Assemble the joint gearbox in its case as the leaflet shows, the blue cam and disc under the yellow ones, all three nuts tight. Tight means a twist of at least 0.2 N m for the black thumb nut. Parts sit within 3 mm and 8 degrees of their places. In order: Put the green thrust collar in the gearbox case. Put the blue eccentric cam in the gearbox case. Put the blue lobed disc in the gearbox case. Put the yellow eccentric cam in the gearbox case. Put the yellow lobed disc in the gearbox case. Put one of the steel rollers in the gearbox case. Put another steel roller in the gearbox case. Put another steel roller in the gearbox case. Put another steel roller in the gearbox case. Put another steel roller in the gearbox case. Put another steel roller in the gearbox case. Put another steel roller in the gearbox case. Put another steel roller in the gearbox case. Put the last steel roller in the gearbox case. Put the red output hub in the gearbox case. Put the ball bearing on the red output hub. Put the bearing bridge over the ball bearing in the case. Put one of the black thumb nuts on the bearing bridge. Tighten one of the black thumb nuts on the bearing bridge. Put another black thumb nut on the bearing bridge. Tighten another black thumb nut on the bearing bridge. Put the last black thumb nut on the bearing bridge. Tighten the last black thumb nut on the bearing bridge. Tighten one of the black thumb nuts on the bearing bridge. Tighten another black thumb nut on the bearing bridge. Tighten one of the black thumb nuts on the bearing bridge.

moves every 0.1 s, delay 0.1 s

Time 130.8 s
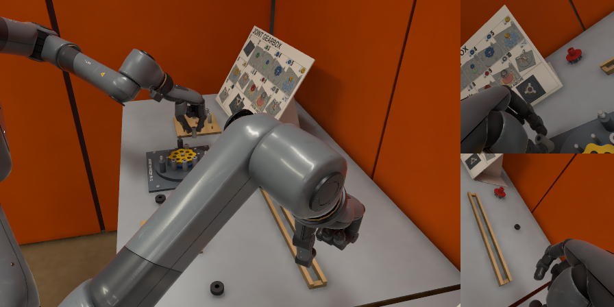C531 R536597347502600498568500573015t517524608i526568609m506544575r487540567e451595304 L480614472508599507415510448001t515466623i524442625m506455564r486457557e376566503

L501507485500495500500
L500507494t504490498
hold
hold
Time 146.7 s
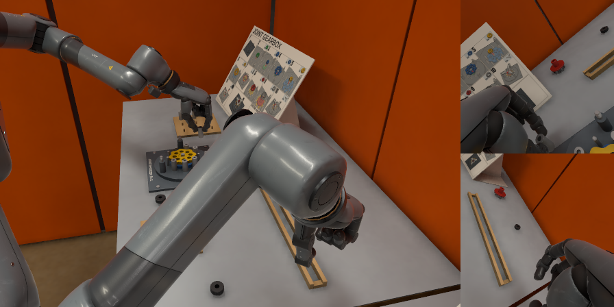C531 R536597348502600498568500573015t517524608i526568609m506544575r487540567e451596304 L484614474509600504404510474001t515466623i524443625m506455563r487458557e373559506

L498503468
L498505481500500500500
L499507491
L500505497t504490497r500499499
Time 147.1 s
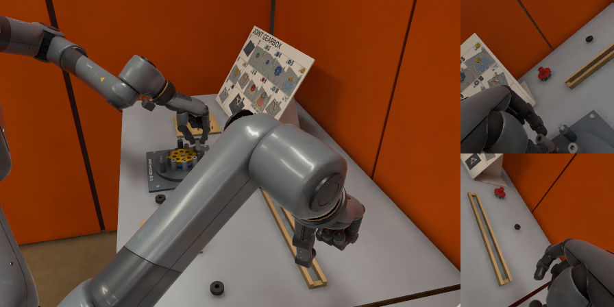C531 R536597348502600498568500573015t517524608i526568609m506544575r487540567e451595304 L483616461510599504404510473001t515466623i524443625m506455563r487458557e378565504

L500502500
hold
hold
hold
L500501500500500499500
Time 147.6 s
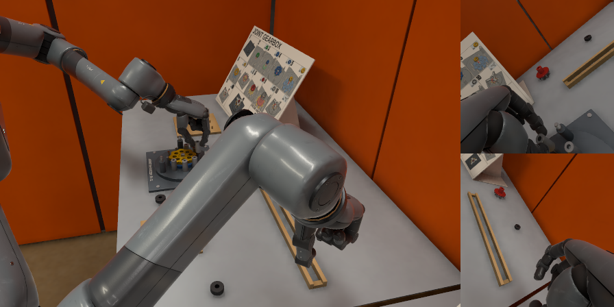C531 R536597348502600498568500573015t517524608i526568609m506544575r487540567e451595304 L483616461510599504404510473001t516466623i524443625m506455563r486457556e378565503

L500502500500500498500
L499503500
L499504501
L500505501
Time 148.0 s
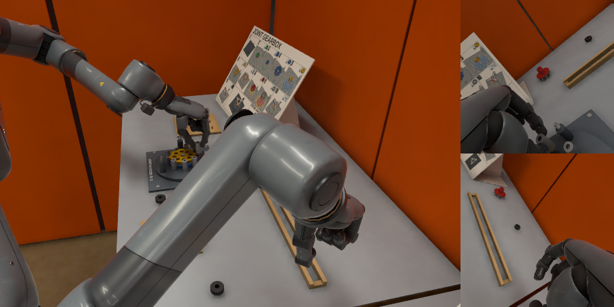C531 R536597348502600498568500573015t517524608i526568609m506544575r487540567e451595304 L483617461511599504404512473001t516466623i524443625m506455563r486457556e377566503

L501504500
L500504500
L500505500
L500506500
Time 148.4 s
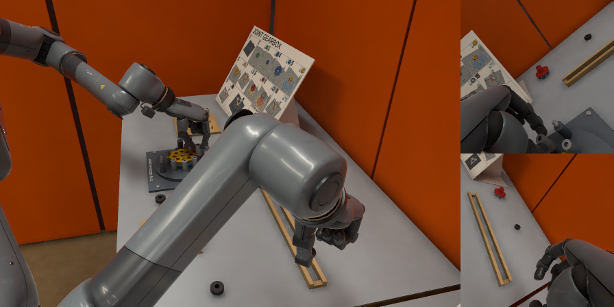C531 R536597348502600498568500573015t517524608i526568609m506544575r487540567e451595304 L483620461511599504404512473001t516466623i524443625m506455563r486457556e377567503

L500506501
L500505500
L501505500
L501505501499500503500
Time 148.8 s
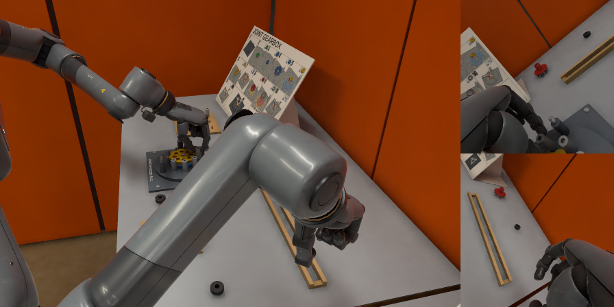C531 R536597348502600498568500573015t517524608i526568609m506544575r487540567e451595304 L483622462511599504404512473001t516466623i524442625m506455563r486457556e377568502

L502503501498500505500
L502501500498500504500
hold
hold
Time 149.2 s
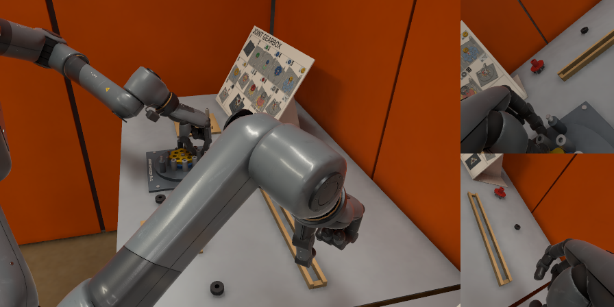C531 R536597348502600498568500573015t517524608i526568609m506544575r487540567e451595304 L483623462506600501404506473001t516467623i524443625m506455563r486457556e379568502

hold
L499498500502500497500
L498496500503500495500
L498496500502500496500
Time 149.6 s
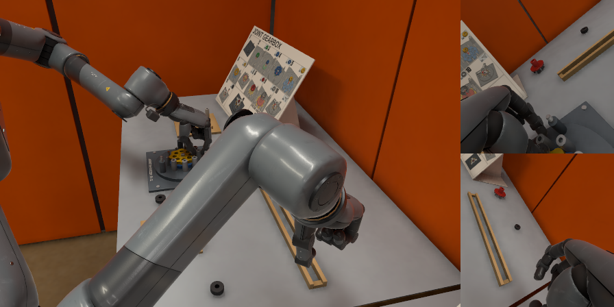C531 R536597348502600498568500573015t517524608i526568609m506544575r487540567e451595304 L483623462509600503404509473001t516467623i524443625m506455563r486457556e377568502

hold
L501502500498500502500
L502504501497500505500e508494501
L501502501498500504500
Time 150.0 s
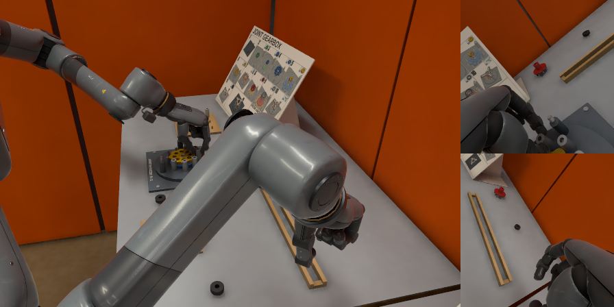C531 R536597348502600498568500573015t517524608i526568609m506544575r487540567e451595304 L483623462509600502404509473001t517467623i524443625m506455563r486457556e378567502

L500500500
hold
L500500500
Lt502492498i499507497
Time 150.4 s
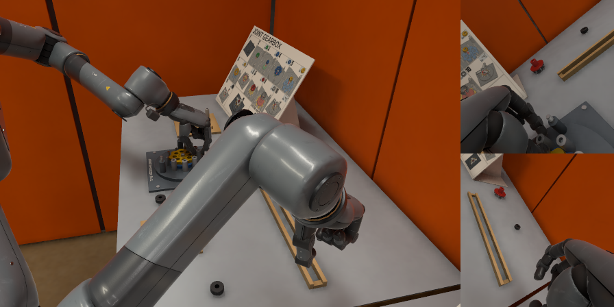C531 R536597348502600498568500573015t517524608i526568609m506544575r487540567e451595304 L483623462506600501404506473001t517467623i524443625m506455563r486457556e379567503

Lt501497499i500502499
Lt500501500i500499500
Lt500501500i500499500
Lt500502500i500498500
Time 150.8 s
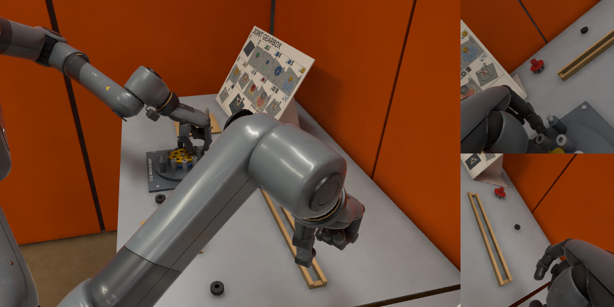C531 R536597348502600498568500573015t517524608i526568609m506544575r487540567e451595304 L483623462506600501404506473003t516468623i525441625m506455563r486457556e379567503

Lt500502500i500498500
Lt500503500i500497500
Lt500503500i500498500
L500499500t500501500i500498500m500501504r500502504
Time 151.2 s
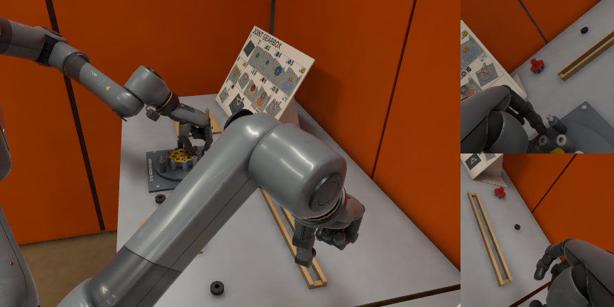C531 R536597348502600498568500573015t517524608i526568609m506544575r487540567e451595304 L483623462506600501404506473007t516470623i525438625m506455563r486457556e379567503

L500496500i500498500
L499492501m500501505r500501504
L497488507500501501500m500500505r500501505
L495486515500502501500m500500506r500501505
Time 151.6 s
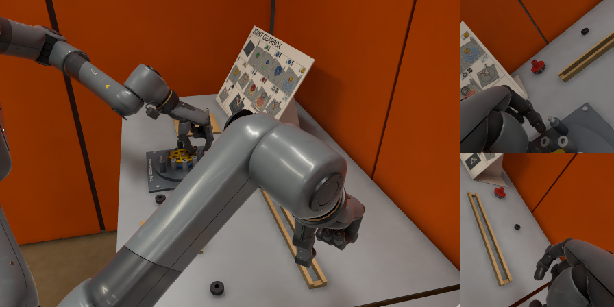C531 R536597348502600498568500573015t517524608i526568609m506544575r487540567e451595304 L483621462506600501404506473008t516471623i525436625m506456568r487459560e378565504

L492491528500503501500m500500505r500501505
L489497539500505501500
L486499549500507501500m500500502
L483500555500507501500e472468508
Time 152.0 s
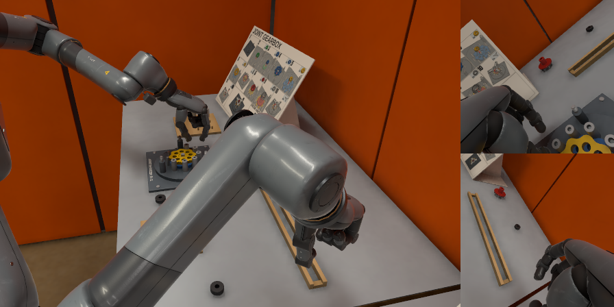C531 R536597348502600498568500573015t517524608i526568609m506544575r487540567e451595304 L479618476505600501402505480008t516471623i525436625m506456574r487460566e368556507

L483499558500507502500
L483499558500508502500
L483500559500508501500
L483501559500507501500
